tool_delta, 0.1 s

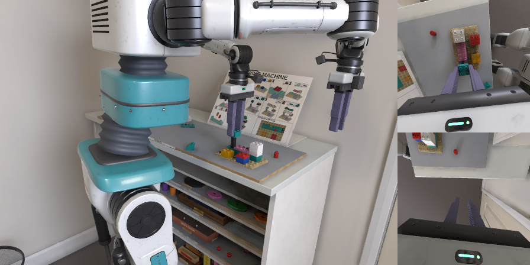R 437 239 871, -1 100 0, 77 0 64, 26. L 139 303 981, 1 100 0, -71 1 -71, 30. Base. Camera 395, 1 30 95, 100 -5 0

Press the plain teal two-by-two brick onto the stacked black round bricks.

R500500500 L500500506500500500470
